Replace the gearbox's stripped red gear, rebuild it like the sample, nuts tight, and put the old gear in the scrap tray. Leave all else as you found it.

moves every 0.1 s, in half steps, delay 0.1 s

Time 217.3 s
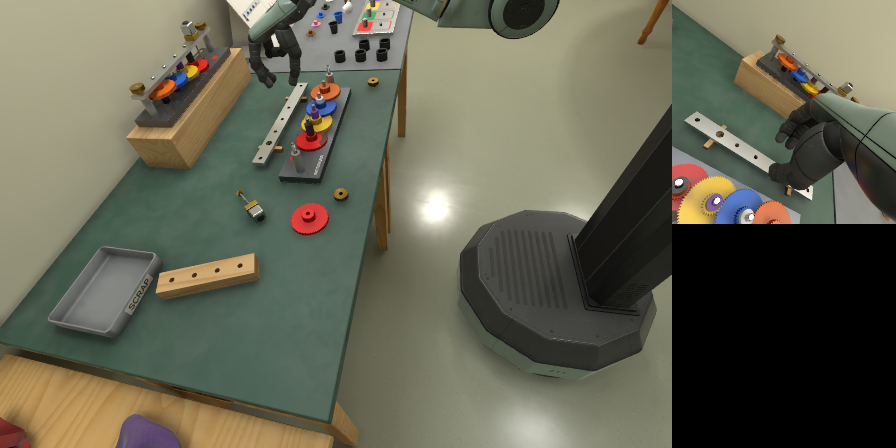C551 R455592433495600499403496524034t520529649i531582650m509583650r486548580e568562409

R548496517
R551500517
R551500517
R548502514
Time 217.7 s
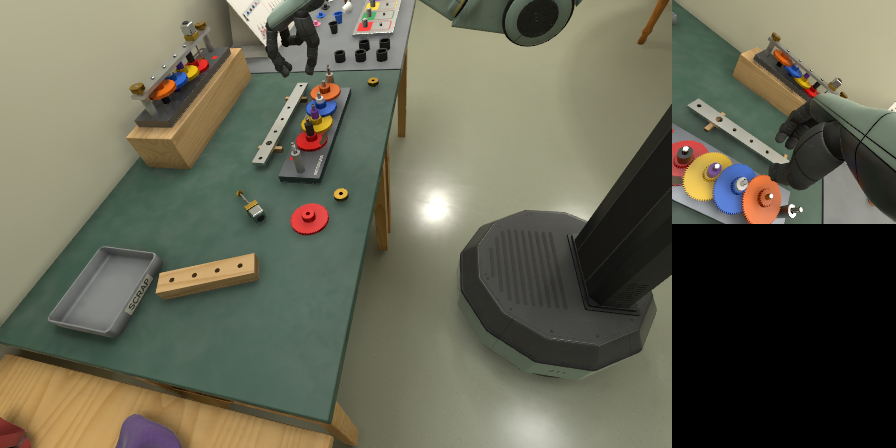C551 R466590436495600500403495524034t520529649i531582650m509583650r486548580e575566409

R543506511
R535520508
R523534505t500501500m500499500
R512540503
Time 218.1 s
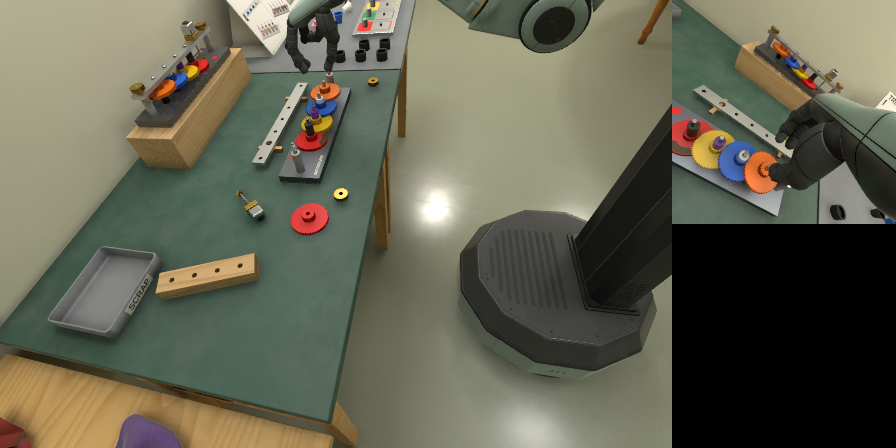C551 R475592439495600500403495523034t520529649i531582650m509583650r486548580e583570409

R505540503
R502532501
R500522500
R500510500
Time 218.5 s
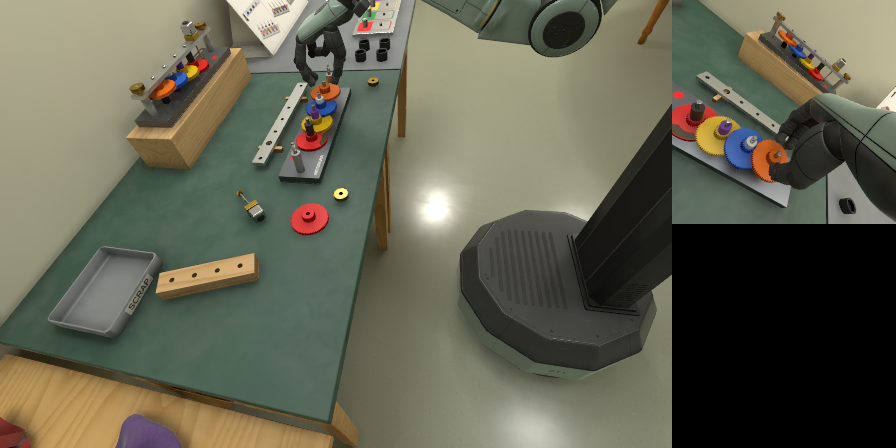C551 R477600439495600500403496524033t520530649i531582650m508582650r486548580e586572408

hold
hold
hold
R500502500t500501500i500499500
R498504499t500505499i499497499m500498499r500500499
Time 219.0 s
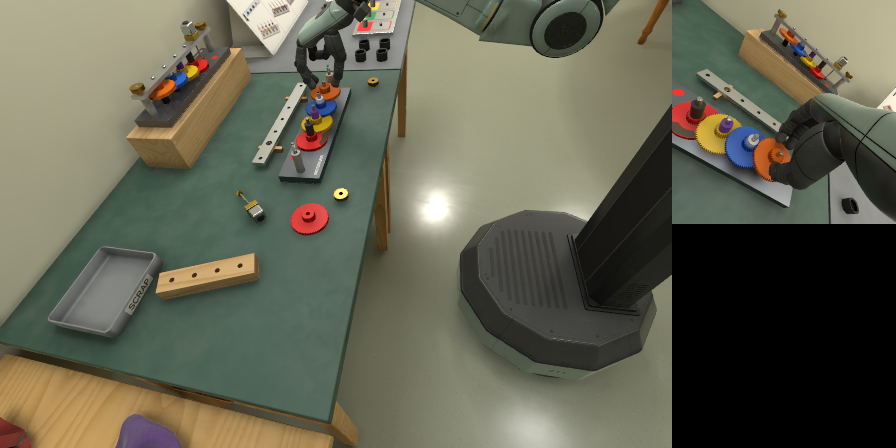C551 R477601440495600500403495524033t520530649i531582650m508582650r486548580e587572408

R498506499t500501500i500498500m500499500r500501500
R499506502t500502500i500498500
R499506502t500505499i500497500m500498500r500500498
Rt499500500i500499500m499500500r500499500
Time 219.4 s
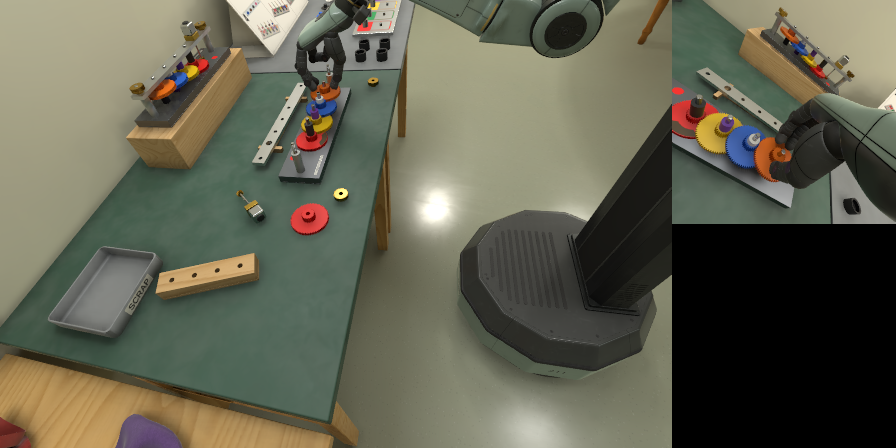C551 R477603440495600500403496524029t520533648i531580650m508581649r486549579e587572408

R500502500t500498500i500501500r500500501
R500504500m500500501
R500506500
R500504500
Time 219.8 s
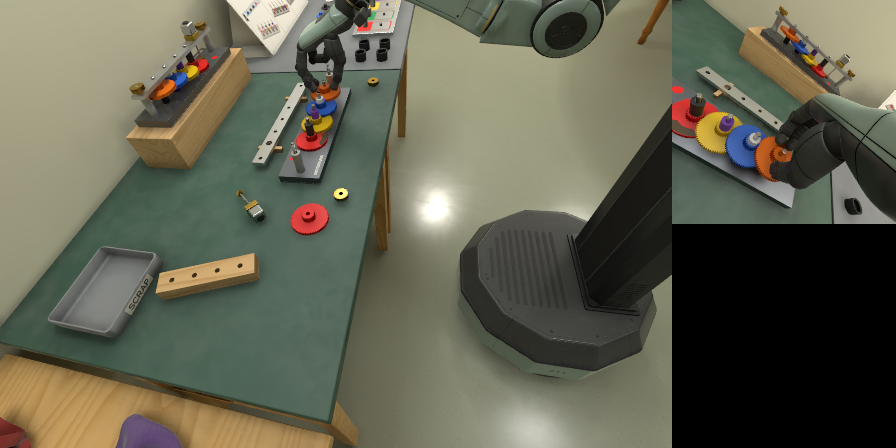C551 R477604440495600500403495524029t520532648i531580650m508581650r486549580e587572408

R500504500
R500500500
Rt500500501
hold
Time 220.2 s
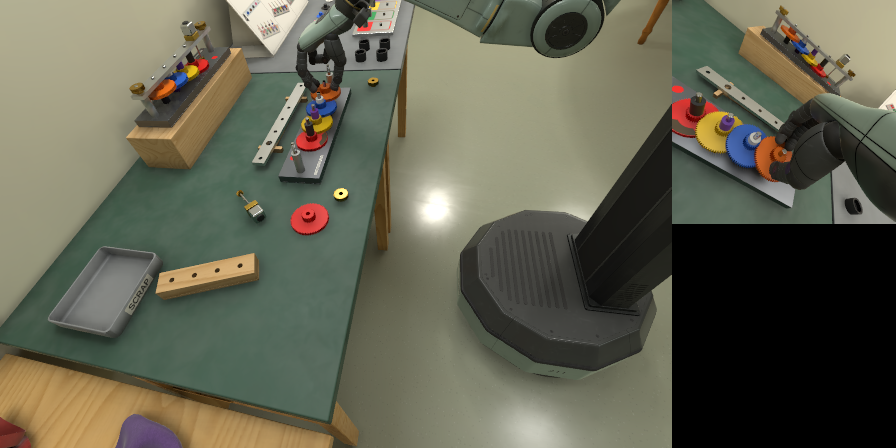C551 R477604440495600500403495524029t520532648i531580650m508580650r486549580e587572408

hold
hold
hold
R500500500502498501500t500504500i500497500m500496500
Rt500507500i500495500m500494500
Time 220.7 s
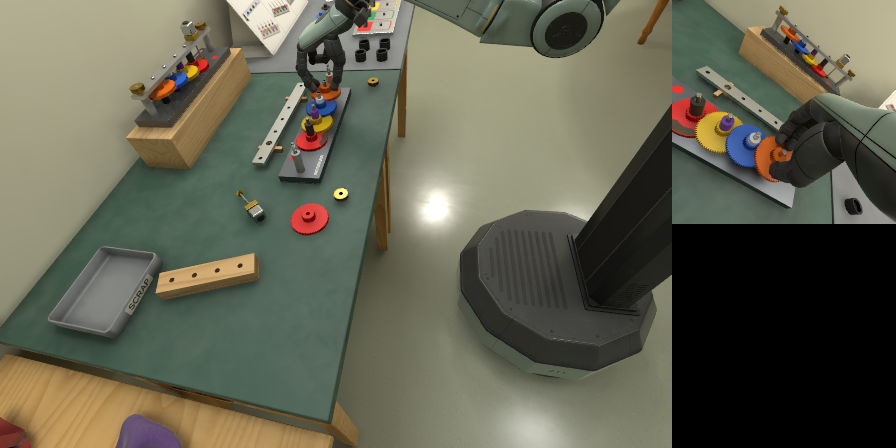C551 R477604440495600500403495524029t520532649i531580650m508580650r486549580e587572408

Ri500495500m500494499
R500502500t500507499i500495500m500494499
Rt500500499i500495500m500494500
Ri500495500
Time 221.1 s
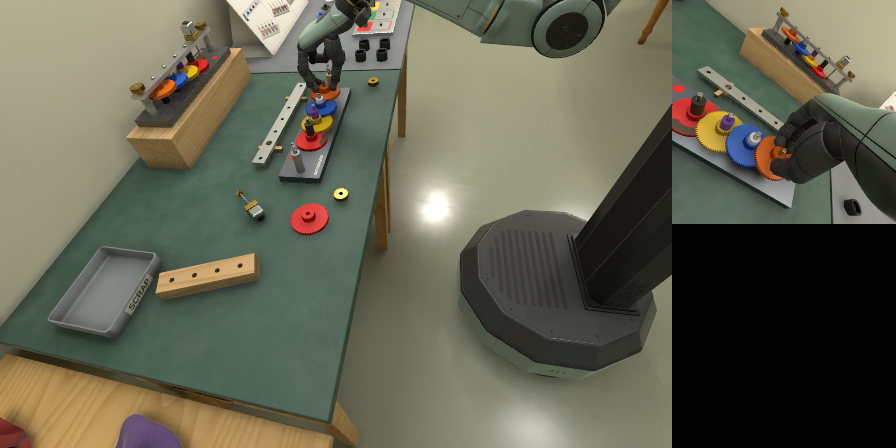C551 R477603440495600501403495523018t520537649i531575650m508573650r486549580e587572408

R500502500t500503500i500499500m500501500
Rt500508498i499499499m500500499r500500499
Rt501513497i499498498m500499498r500500496
Rt501513497i499495498m500496498
